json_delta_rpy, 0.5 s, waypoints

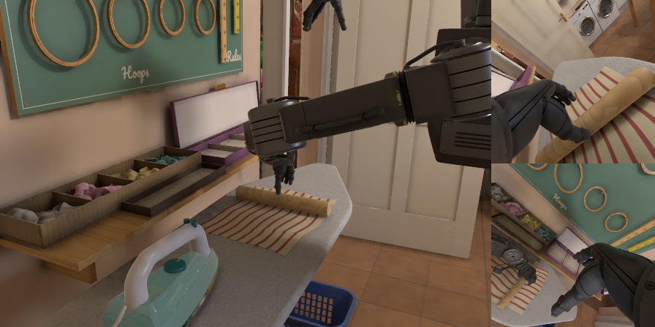R 428 -161 1369, 0 0 -100, 100 0 0, 81, tips 13 -10 103, 18 89 104, 3 89 105, -11 90 102, -24 88 86. L 507 -112 944, 1 -10 -100, 0 100 -10, 55, tips 12 -5 105, 18 -73 106, 3 -73 105, -10 -74 102, -23 -73 92. Base. Camera 37 911 1366, 48 -82 -30, -87 -50 0

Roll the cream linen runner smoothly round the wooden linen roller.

{"right": {"position": {"x": 0.1, "y": -0.1, "z": 0.0}}, "left": {"position": {"x": -55.7, "y": -55.4, "z": 7.5}, "rotation": {"roll": 4.8, "pitch": 0.6, "yaw": 0.1}, "grip": 0.54, "thumb": {"thumb_x": 0.5, "thumb_y": -5.8, "thumb_z": -0.2}, "index": {"index_x": 0.0, "index_y": 6.3, "index_z": 0.0}, "middle": {"middle_x": 0.0, "middle_y": 5.0, "middle_z": 0.0}, "ring": {"ring_x": 0.0, "ring_y": 5.9, "ring_z": 0.0}, "little": {"little_x": -0.9, "little_y": -0.3, "little_z": -0.2}}}
